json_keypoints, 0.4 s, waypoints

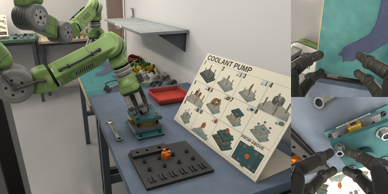R 465 -103 97, 36 -7 -93, 19 98 0, 17, tips 18 -16 146, 18 17 146, -18 13 145, -18 -13 145. L 295 561 170, 0 0 -100, 92 39 0, 55, tips 19 35 146, 18 -36 146, -18 -35 147, -18 35 146. Base. Camera 369 -899 481, 13 92 -38, 99 -14 -1
{"right": {"points": [421.8, -94.8, 208.5, 461.5, -121.6, 97.0, 468.5, -85.4, 96.9], "thumb": [18.3, -16.0, 145.5], "index": [18.4, 16.8, 146.4], "middle": [-18.4, 12.5, 144.9], "ring": [-18.4, -12.5, 144.8]}, "left": {"points": [295.3, 560.7, 290.2, 329.8, 575.0, 170.2, 260.9, 546.2, 170.2], "thumb": [18.7, 35.1, 146.2], "index": [18.4, -35.6, 146.4], "middle": [-18.4, -35.1, 146.6], "ring": [-18.4, 35.3, 146.1]}, "base": [0.0, 0.0, 0.000]}

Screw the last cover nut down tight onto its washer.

{"right": {"points": [428.8, -120.6, 208.2, 475.3, -105.7, 96.9, 449.7, -76.2, 97.0], "thumb": [18.3, -16.9, 146.3], "index": [18.4, 17.3, 146.3], "middle": [-18.4, 17.4, 146.2], "ring": [-18.4, -17.0, 146.3]}, "left": {"points": [295.5, 560.8, 290.0, 329.9, 575.2, 170.0, 261.0, 546.3, 170.0], "thumb": [18.7, 34.9, 146.2], "index": [18.4, -36.2, 146.3], "middle": [-18.4, -34.9, 146.6], "ring": [-18.4, 35.4, 146.2]}, "base": [0.1, -0.1, 0.000]}
